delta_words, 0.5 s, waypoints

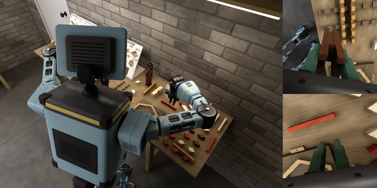R 218 965 799, 0 100 0, 71 0 -70, 17. L -258 873 905, 0 100 0, 88 0 47, 36. Base. Camera 1076, 0 74 67, 100 0 0

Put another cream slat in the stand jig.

R left 1 away 1 L away 1 close 10 B499479506
